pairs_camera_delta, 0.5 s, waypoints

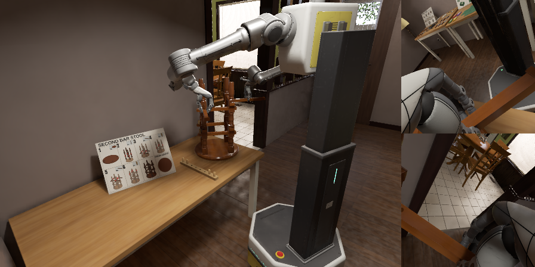R 349 -260 1723, 6 92 38, -4 -38 92, 14, tips 16 32 134, 25 62 135, 8 63 134, -11 63 131. L 28 -134 1371, 3 92 39, -100 5 -2, 14, tips 15 -32 134, 25 -62 135, 6 -62 135, -11 -61 131. Base. Camera 1411, -4 -92 -39

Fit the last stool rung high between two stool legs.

R: position x=-13 y=+1 z=+0 rotation rx=+0.0 ry=+0.1 rz=-0.1 grip=-14 thumb thumb_x=-7 thumb_y=+27 thumb_z=-10 index index_x=-3 index_y=-15 index_z=-7 middle middle_x=-1 middle_y=-6 middle_z=-3 ring ring_x=+0 ring_y=-5 ring_z=-2 | L: position x=+0 y=+0 z=+0 grip=-14 thumb thumb_x=+0 thumb_y=-29 thumb_z=-10 index index_x=-3 index_y=+15 index_z=-6 middle middle_x=+0 middle_y=+10 middle_z=-5 ring ring_x=+0 ring_y=+4 ring_z=-2 | base forward=+0 left=+0 turn_left=+0.0
